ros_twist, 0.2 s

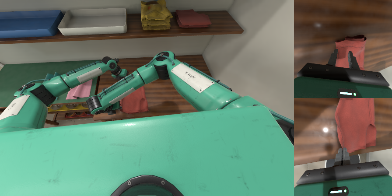R 373 154 839, 24 -30 -92, 7 -94 33, 2. L 605 102 822, 0 -37 -93, -25 -90 36, 32. Base. Camera 118 -4 1467, 44 -5 -90, -11 -99 0

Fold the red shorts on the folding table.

right_twist: {linear: {x: 0.000, y: -0.013, z: 0.004}, angular: {x: 0.17, y: -0.05, z: 0.05}}
right_gripper: {position: 0.000}
left_twist: {linear: {x: 0.000, y: -0.001, z: -0.010}, angular: {x: 0.55, y: 0.05, z: -0.07}}
left_gripper: {position: 0.034}
cmd_vel: {linear: {x: 0.000, y: 0.000}, angular: {z: 0.00}}
